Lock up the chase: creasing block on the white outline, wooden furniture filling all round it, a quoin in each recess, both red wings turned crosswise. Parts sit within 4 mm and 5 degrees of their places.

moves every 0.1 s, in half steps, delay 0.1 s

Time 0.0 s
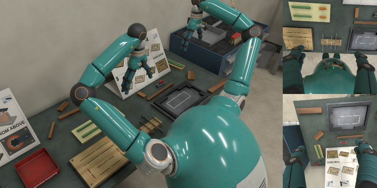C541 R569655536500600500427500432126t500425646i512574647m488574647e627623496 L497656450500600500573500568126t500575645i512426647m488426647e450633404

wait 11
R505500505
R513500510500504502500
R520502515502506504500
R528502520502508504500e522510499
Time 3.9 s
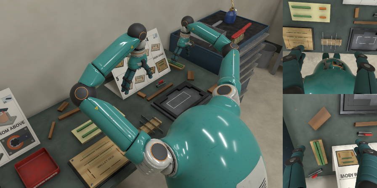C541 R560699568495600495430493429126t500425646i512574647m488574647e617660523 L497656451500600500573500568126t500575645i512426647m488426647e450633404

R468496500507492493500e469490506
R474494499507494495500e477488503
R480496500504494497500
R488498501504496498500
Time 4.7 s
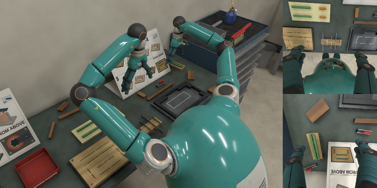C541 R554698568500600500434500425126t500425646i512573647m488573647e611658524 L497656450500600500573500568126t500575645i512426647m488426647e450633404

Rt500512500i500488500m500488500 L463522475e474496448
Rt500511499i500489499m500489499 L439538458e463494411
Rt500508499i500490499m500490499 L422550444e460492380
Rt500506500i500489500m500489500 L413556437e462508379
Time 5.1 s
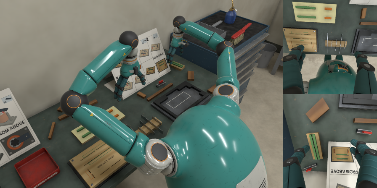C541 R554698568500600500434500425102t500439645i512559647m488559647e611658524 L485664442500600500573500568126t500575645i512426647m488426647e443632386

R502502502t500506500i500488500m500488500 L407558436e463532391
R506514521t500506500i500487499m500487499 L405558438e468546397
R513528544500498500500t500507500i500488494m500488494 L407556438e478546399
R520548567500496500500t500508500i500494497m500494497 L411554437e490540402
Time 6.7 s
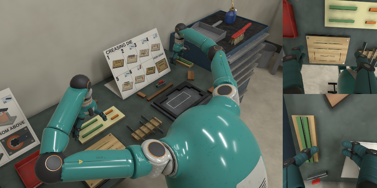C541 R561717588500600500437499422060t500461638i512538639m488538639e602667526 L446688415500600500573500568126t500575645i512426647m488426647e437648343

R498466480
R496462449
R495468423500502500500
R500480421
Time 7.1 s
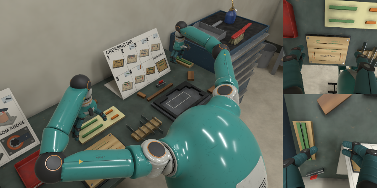C541 R560710578500600500436500423060t500461638i512538639m488538639e612663525 L446688415500600500573500568126t500575645i512426647m488426647e437647343

R500490432498502500500
R500496454498502500500
R497498473
hold
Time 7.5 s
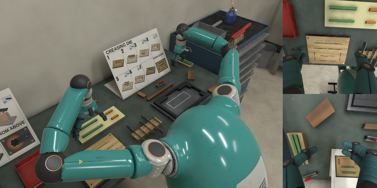C541 R560709567500600500436500423060t500461638i512538639m488538639e619661522 L446688415500600500573500568126t500575645i512426647m488426647e437647343

R500500496
hold
R500500500
hold
B501496500
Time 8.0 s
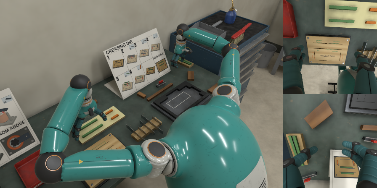C541 R560709566500600500436500423060t500461638i512538639m488538639e619661522 L446688415500600500573500568126t500575645i512426647m488426647e437647343

B502489500
B504482500
B505476500
B506472500
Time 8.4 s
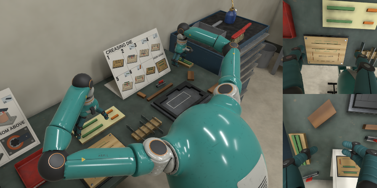C541 R563708571500600500436500423060t500461638i512538639m488538639e623661528 L449688419500600500573500568126t500575645i512426647m488426647e441647348

B507469500
B507468500
B506469500
B505472500
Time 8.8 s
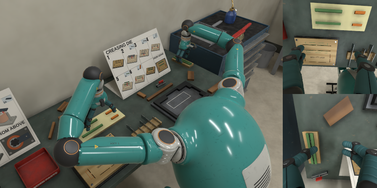C541 R570709581500600500436500423060t500461638i512538639m488538639e630661537 L456688429500600500573500568126t500575645i512426647m488426647e447647357

B505476500
L498500498 B504482500
B502490500
hold
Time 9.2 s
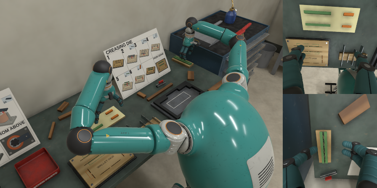C541 R577709591500600500436499423060t500461638i512538639m488538639e637661547 L464688439500600500573500568126t500575645i512426647m488426647e454647367

hold
hold
hold
hold
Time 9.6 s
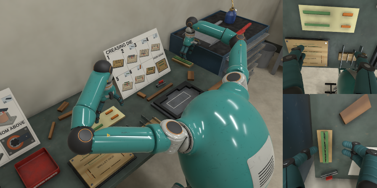C541 R577708590500600500436500423060t500461638i512538639m488538639e636661546 L463688438500600500573500568126t500575645i512426647m488426647e454647367

hold
hold
R480508516
R460520531500502500500
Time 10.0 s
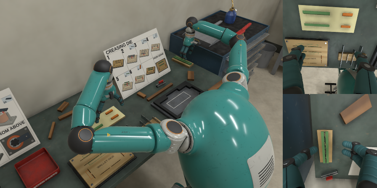C541 R576709591500600500436500424060t500461638i512538639m488538639e634662547 L463688439500600500573500568126t500575645i512426647m488426647e454647367

R453538535
R460548529502502500500
R478544517
R493532505
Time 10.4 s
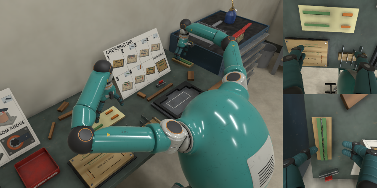C541 R567717598500600500435500424060t500461638i512538639m488538639e624666550 L463688439500600500573500568126t500575645i512426647m488426647e454647367

R502516500
hold
R500500500
hold
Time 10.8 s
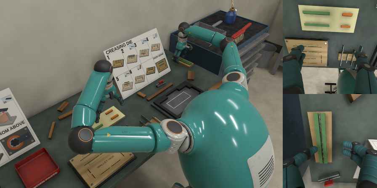C541 R567720598500600500435500424060t500461638i512538639m488538639e625667550 L463688439500600500573500568126t500575645i512426647m488426647e454647367

R500498500
R500482500
R504466500500502498500
R517464508500504498500
R528476516500504500500
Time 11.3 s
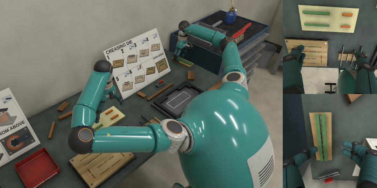C541 R568716598500600500434501425060t500461638i512538639m488538639e625665550 L463688439500600500573500568126t500575645i512426647m488426647e454647367

R524506515500504500500
R511534505
R504536500
R502522500
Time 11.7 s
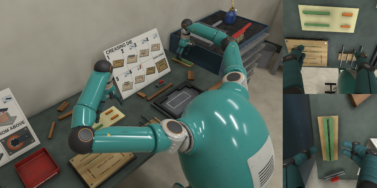C541 R572718600500600500432501427060t500461638i512538639m488538639e627667550 L464688439500600500573500568126t500575645i512426647m488426647e454648367

R500510500
hold
hold
hold
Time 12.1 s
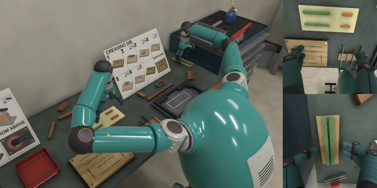C541 R572720600500600500432501426060t500461638i512538639m488538639e627667550 L463688439500600500573500568126t500575645i512426647m488426647e454647367

R500518500
R498532502
R498530502
R498520502
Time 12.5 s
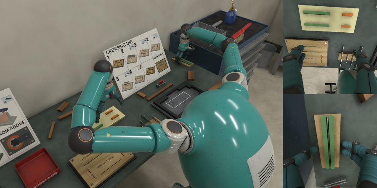C541 R572725601500600500432501426060t500461638i512538639m488538639e627669550 L463688439500600500573500568126t500575645i512426647m488426647e454647367

R500514500
R500508500
R500504500
hold
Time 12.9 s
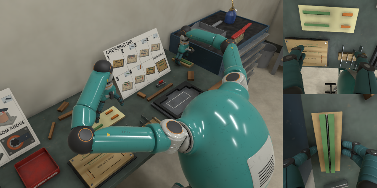C541 R572727601501600500432501426060t500461638i512538639m488538639e627670550 L463688439500600500573500568126t500575645i512426647m488426647e454647367

hold
Rt500502497i500496494m500496494
Rt500505493i500495493m500495493
Ri500495493m500495493
Rt500501499i500495496m500495496
Rt500504504i500496501m500496501
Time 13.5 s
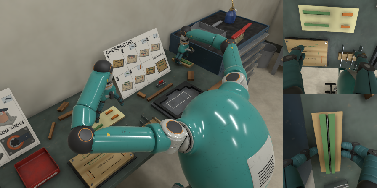C541 R572727601501600500432501426053t500463632i512533632m488533632e627670550 L463688439500600500573500568126t500575645i512426647m488426647e454647367

Rt500511502i500493501m500493501
Rt500518497i500490499m500490499
hold
R500500500t500517492i500488494m500488494
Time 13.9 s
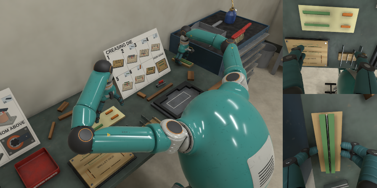C541 R572727601501600501432501427050t500465636i512532633m488532633e627670550 L463688439500600500573500568126t500575645i512426647m488426647e454647367

R500494500t500516493
R500482498
R499460494500496502500i500489496m500489496
R496442483500490502500
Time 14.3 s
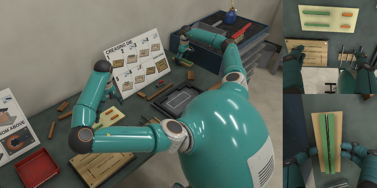C541 R572725601500600500432501426050t500465635i512532631m488532631e627668550 L463688439500600500573500568126t500575645i512426647m488426647e454647367

R492434451498478500500
R488440418498464500500
R485464395500454500500
R484484383500448500500
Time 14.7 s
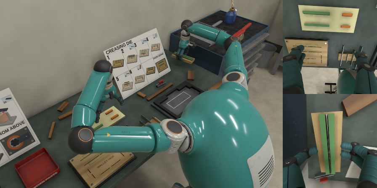C541 R570712588500600500449500414050t500465635i512532631m488532631e634663548 L463688439500600500573500568126t500575645i512426647m488426647e454647367

R485494379498446500500e532484488
R480494383498448500500e517486492
R466496395498450500500e492492501
R451498407498454500500
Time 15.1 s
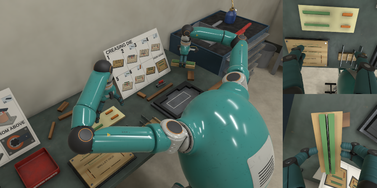C541 R565710562500600501486501401050t500465635i512532631m488532631e637660546 L464688439500600500573500568126t500575645i512426647m488426647e454647367

R441500436498464500500
R440500466498474500500
R453500486498484500500
R470498494498492500500
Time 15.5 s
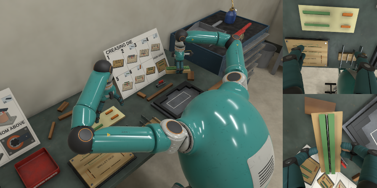C541 R553710550500600500511500401050t500465635i512532631m488532631e626662549 L463688439500600500573500568126t500575645i512426647m488426647e454647367

R486498498500496500500
hold
hold
Rt500517493i500490497m500490497 B500500499
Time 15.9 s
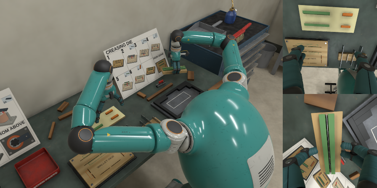C541 R550710550500600500514500401050t500465635i512532631m488532631e624663550 L463688439500600500573500568126t500575645i512426647m488426647e454647367

B498502490
B494505473
B490508456
B487510444
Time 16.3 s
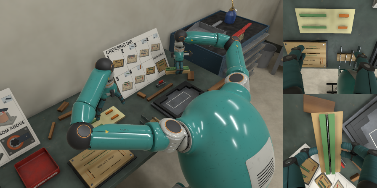C541 R561710549500600500507500400050t500465634i512532631m488532631e634663543 L466688445500600500578500562126t500575645i512426647m488426647e451647374

B486511439
B487511442
B490509453
B493506468
